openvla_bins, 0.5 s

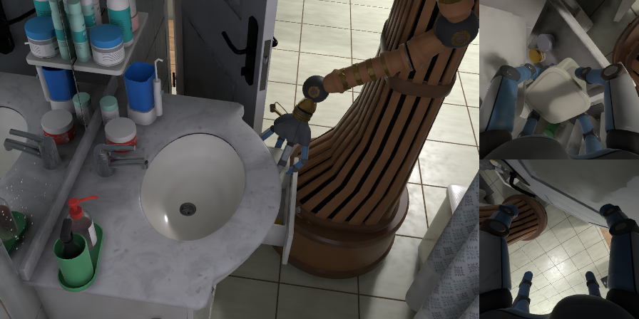R 99 -761 1717, -16 76 63, -11 -65 75, 195, tips 0 -110 179, 109 0 179, 0 109 179, -109 0 179. L 113 12 1688, -41 79 45, 5 -47 88, 97, tips 0 55 179, 52 0 179, 0 -61 178, -50 0 178. Camera 1942, 6 -68 -73

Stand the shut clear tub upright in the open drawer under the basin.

128 128 128 128 128 128 255 128 128 128 128 128 128 128 128 128 128 128 128 105 169 149 138 138 119 107 128 128 128 129 129 128 128 128 128 128 128 128
